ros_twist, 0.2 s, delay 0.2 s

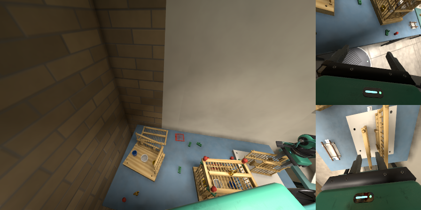R 264 -782 231, 0 -2 -100, 94 -35 1, 40. L 113 14 168, 30 -66 -69, -70 -64 32, 110. Base. Head -10 40. Camera 134 -18 892, 75 -13 -64, -17 -98 0

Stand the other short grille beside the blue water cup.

right_twist: {linear: {x: -0.006, y: 0.007, z: -0.045}, angular: {x: 0.05, y: 0.04, z: -0.04}}
right_gripper: {position: 0.040}
left_twist: {linear: {x: 0.000, y: 0.000, z: 0.000}, angular: {x: 0.00, y: 0.00, z: 0.00}}
left_gripper: {position: 0.110}
cmd_vel: {linear: {x: 0.000, y: 0.000}, angular: {z: 0.00}}
head: {pan: 0.00, tilt: 0.00}
